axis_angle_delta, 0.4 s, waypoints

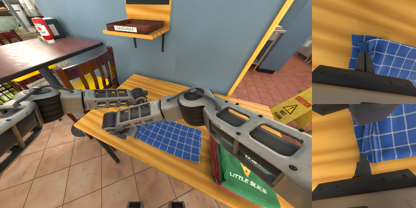R 408 124 17, 32 -16 -93, -39 -92 2, 0. L 503 56 23, 20 -10 -97, -39 -92 1, 2. Base. Head 0 45. Camera 121 0 521, 71 0 -71, 0 -100 0

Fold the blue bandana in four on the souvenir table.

right position: 0.2 0.8 -0.1; rotation: 0.80 0.15 -0.58 0.9; gripper: 0.4
left position: 0.9 0.4 -0.1; rotation: 0.12 -0.13 0.98 0.1; gripper: 0.4
base: 0.0 0.0 0.0
